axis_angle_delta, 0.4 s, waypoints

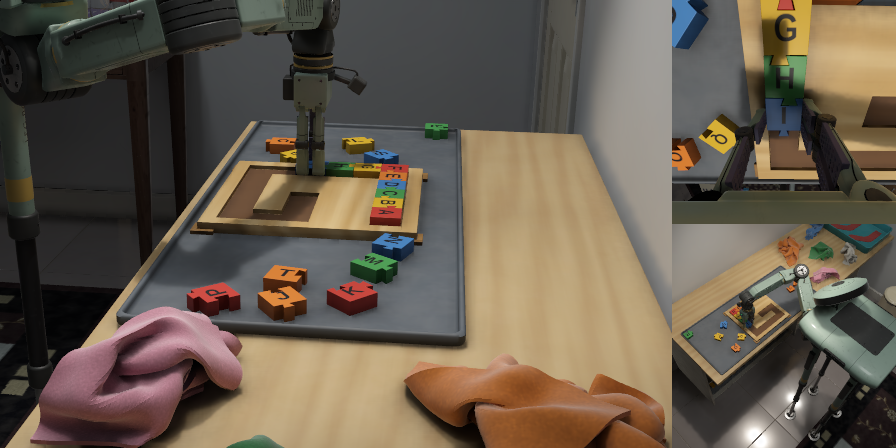R 605 151 43, 0 0 -100, 2 -100 0, 42. Base. Camera 826 -1457 517, -11 93 -34, 99 12 1

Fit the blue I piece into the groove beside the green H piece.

position: 0.0 0.0 -0.1; rotation: -0.78 0.56 0.27 0.1; gripper: 5.3
base: 0.0 0.0 0.0
